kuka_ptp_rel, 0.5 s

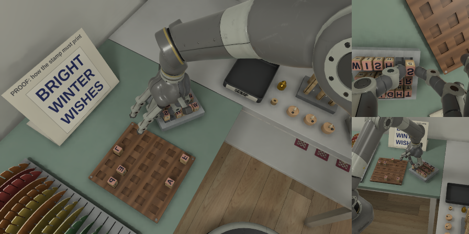R joints -1 42 3 93 -10 51 -97, 658 57 65, 1 7 -100, 9 99 7, 13, tips 0 -20 175, 30 97 175, 0 17 178, -30 97 175. Torso joints 755. Camera 310 263 749, 40 -28 -87, -51 -86 5

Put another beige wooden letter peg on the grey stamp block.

PTP_REL {A1 0.15, A2 1.33, A3 0.22, A4 -0.04, A5 0.18, A6 -1.35, A7 0.01}
GRIP(0.0)
SET_thumb({thumb_x 0.0, thumb_y -1.9, thumb_z 0.2})
SET_middle({middle_x 0.0, middle_y 1.6, middle_z 1.0})
SET_ring({ring_x 0.0, ring_y -0.8, ring_z 0.9})
